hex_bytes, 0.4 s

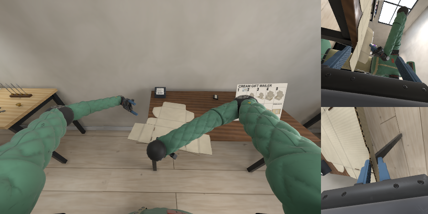R 5 637 333, 11 85 52, -17 53 -83, 18. L -213 625 666, 79 0 -62, 0 -100 0, 110. Base. Head 0 41. Camera 696, 0 67 74, 100 0 0

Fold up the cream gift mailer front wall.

7FC7EF8037C57FE803FFF800800800800800800000800800800800800
